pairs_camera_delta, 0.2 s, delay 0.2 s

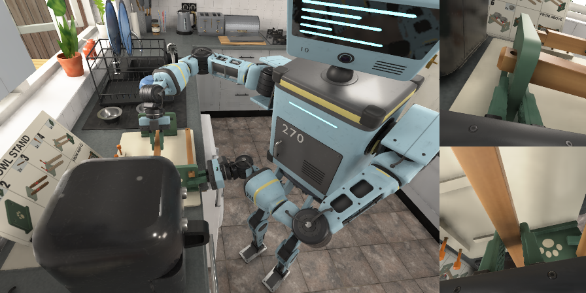R -249 2 917, 2 96 27, 99 -6 14, 22. L -110 123 854, -98 22 -1, -15 -65 75, 14. Base. Camera 708, 5 -76 -65

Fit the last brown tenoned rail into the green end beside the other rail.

R: position x=+5 y=+0 z=-1 rotation rx=+0.0 ry=+0.0 rz=-0.2 grip=-22 | L: position x=+0 y=+0 z=+0 rotation rx=+0.1 ry=+0.0 rz=+0.1 grip=-13 | base forward=+0 left=+0 turn_left=+0.0
